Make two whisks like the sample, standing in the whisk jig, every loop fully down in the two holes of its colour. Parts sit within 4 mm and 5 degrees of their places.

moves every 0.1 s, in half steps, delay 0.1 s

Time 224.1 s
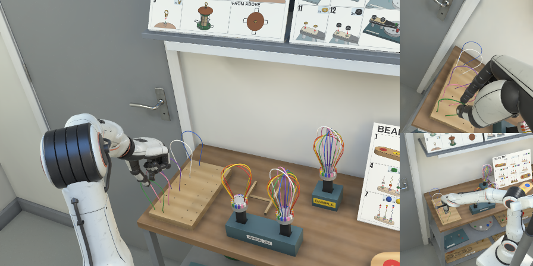C535 R427738531500600500554500584000t522554676i523579678m509562605r486557594l469555584e430620413

Rt499503500i500495500
Rt500501499i500498499m500500499
Rt500501499m500500497r500501497l501500498
Rm500500496l501501497
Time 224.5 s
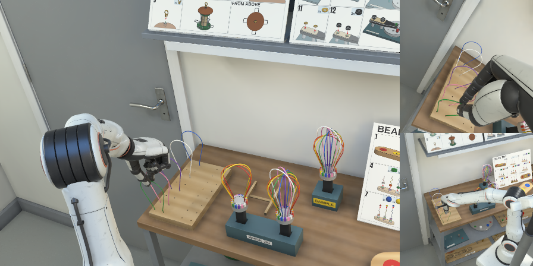C535 R427738531500600500554500584000t521555676i523576678m509562605r486557594l469555584e430620413

Rt500503500i500498500m500500496r500501496
Rl500500498
hold
R502500499i501496499m500500499l500500499
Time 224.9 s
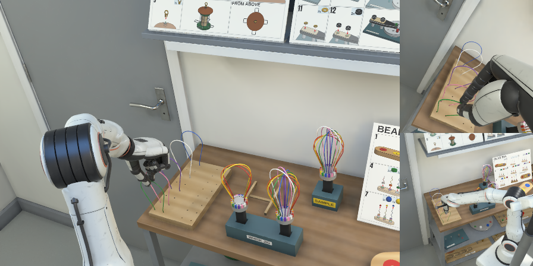C535 R427738531500600500554500584000t521556677i523577679m509562600r486558589l470556581e430620413

R503500501
R504498502
R505498504
R505498504
R504496502
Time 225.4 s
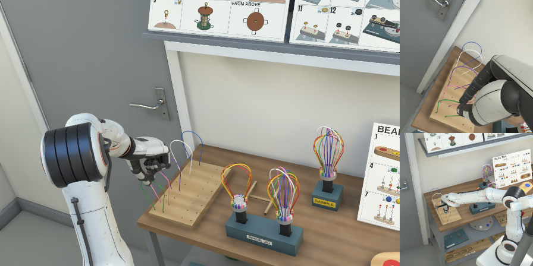C535 R428738532500600500554500584000t521555677i524576679m509562600r486558589l470556580e430620413

R503492501
R503486501
R500478500
R499468498
